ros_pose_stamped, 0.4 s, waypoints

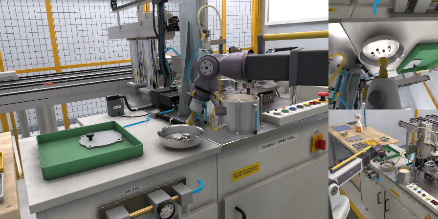R 723 -252 76, 38 -14 -91, 49 87 7, 40. Camera 577 538 338, 26 -93 -26, -96 -26 -6
pose: {position: {x: 0.7228, y: -0.2517, z: 0.0764}, orientation: {x: 0.253, y: 0.944, z: -0.019, w: 0.209}}
gripper: {position: 0.0400}

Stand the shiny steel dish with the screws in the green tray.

pose: {position: {x: 0.7394, y: -0.2579, z: 0.0510}, orientation: {x: 0.259, y: 0.963, z: -0.004, w: 0.070}}
